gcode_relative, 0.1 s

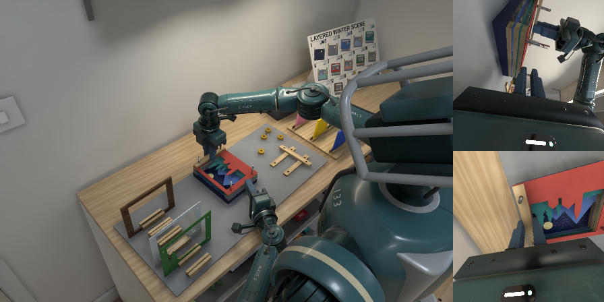R 604 -79 874, 0 0 -100, -100 4 0, 17. L 420 -67 876, 86 -51 -5, 6 0 100, 9. Base. Camera 9 515 1694, 48 -55 -69, -73 -68 3

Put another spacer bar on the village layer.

T1 G91 G1 X0.0 Y0.0 Z0.0 A0.0 B0.0 C0.0 S33.8
T2 G91 G1 X0.0 Y0.0 Z0.0 A0.0 B0.0 C0.0 S9.8
